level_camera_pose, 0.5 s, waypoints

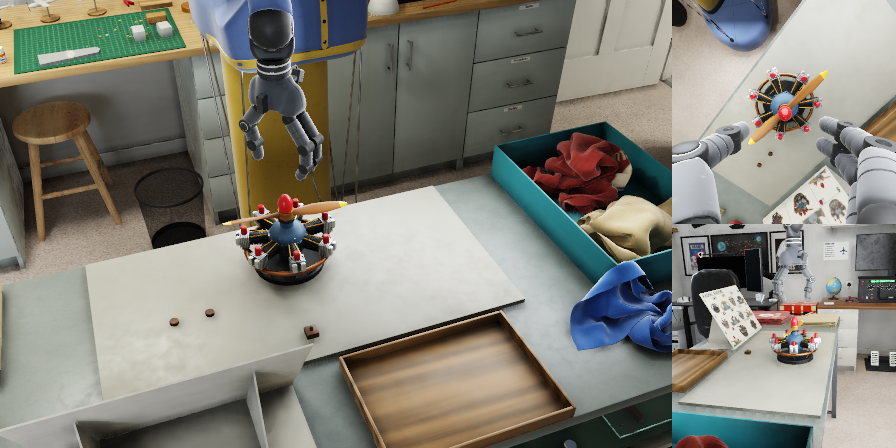R -114 742 1143, 0 100 0, 84 0 -54, 89, tips 0 -57 177, 15 55 178, -15 55 178. Base. Camera 1014, -1 62 78, 100 1 0
R471686536500600500584500446089t500500500i500500500m500500500 B500500500

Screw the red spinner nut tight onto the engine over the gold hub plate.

done
